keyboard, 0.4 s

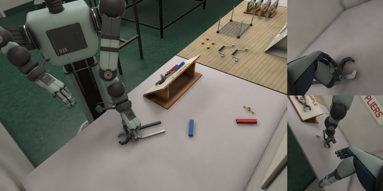R -356 494 526, 0 100 0, 89 0 -46, 81, tips 13 -10 103, 18 89 104, 3 89 105, -11 90 102. L -124 665 461, -13 99 -10, -68 -1 73, 8, tips 15 -23 91, 15 -51 92, 5 -37 54, -8 -35 48. Base. Camera 675, -7 69 72, 99 11 0

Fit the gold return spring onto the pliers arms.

L> z10 thumb -1 4 -1 index -1 -8 -1 middle 0 0 5 ring 0 1 5
